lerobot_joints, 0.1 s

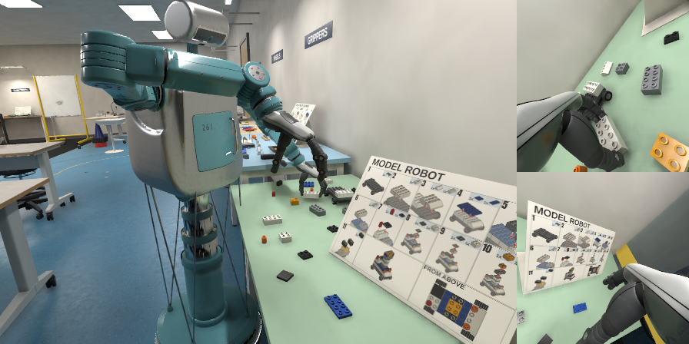R joints 111 46 -108 110 -118 65 -108, 543 -198 280, 0 0 -100, 100 0 0, 96, tips 15 -12 123, 21 106 124, 4 106 125. L joints -6 57 -29 125 3 -66 73, 355 324 31, 0 0 -100, -95 -30 0, 59, tips 15 -7 125, 24 -81 125, 7 -81 125. Torso joints 332. Base. Camera 827 -773 458, -54 80 -27, 83 55 -4
{"right_j1.pos": 110.7, "right_j2.pos": 46.3, "right_j3.pos": -107.8, "right_j4.pos": 109.6, "right_j5.pos": -118.5, "right_j6.pos": 64.8, "right_j7.pos": -107.7, "right_grip.pos": 100, "right_thumb_x.pos": 15.0, "right_thumb_y.pos": -12.0, "right_thumb_z.pos": 123.1, "right_index_x.pos": 21.2, "right_index_y.pos": 105.6, "right_index_z.pos": 124.3, "right_middle_x.pos": 4.0, "right_middle_y.pos": 106.3, "right_middle_z.pos": 125.3, "left_j1.pos": -6.2, "left_j2.pos": 56.9, "left_j3.pos": -28.6, "left_j4.pos": 125.2, "left_j5.pos": 2.8, "left_j6.pos": -65.8, "left_j7.pos": 73.2, "left_grip.pos": 61, "left_thumb_x.pos": 15.4, "left_thumb_y.pos": -7.3, "left_thumb_z.pos": 124.5, "left_index_x.pos": 23.7, "left_index_y.pos": -81.3, "left_index_z.pos": 124.9, "left_middle_x.pos": 6.5, "left_middle_y.pos": -81.3, "left_middle_z.pos": 125.4, "t1.pos": 332.0, "forward.pos": 0.0, "left.pos": 0.0, "turn_left.pos": 0.0}

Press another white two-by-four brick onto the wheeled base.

{"right_j1.pos": 110.7, "right_j2.pos": 46.3, "right_j3.pos": -107.8, "right_j4.pos": 109.6, "right_j5.pos": -118.5, "right_j6.pos": 64.8, "right_j7.pos": -107.7, "right_grip.pos": 100, "right_thumb_x.pos": 15.0, "right_thumb_y.pos": -12.0, "right_thumb_z.pos": 123.1, "right_index_x.pos": 21.2, "right_index_y.pos": 105.6, "right_index_z.pos": 124.3, "right_middle_x.pos": 4.0, "right_middle_y.pos": 106.3, "right_middle_z.pos": 125.3, "left_j1.pos": -3.5, "left_j2.pos": 58.2, "left_j3.pos": -26.8, "left_j4.pos": 129.5, "left_j5.pos": 6.6, "left_j6.pos": -73.3, "left_j7.pos": 75.0, "left_grip.pos": 44, "left_thumb_x.pos": 18.4, "left_thumb_y.pos": -51.2, "left_thumb_z.pos": 114.0, "left_index_x.pos": 21.8, "left_index_y.pos": -60.4, "left_index_z.pos": 121.9, "left_middle_x.pos": 5.5, "left_middle_y.pos": -61.4, "left_middle_z.pos": 119.6, "t1.pos": 331.9, "forward.pos": 0.0, "left.pos": 0.0, "turn_left.pos": 0.0}
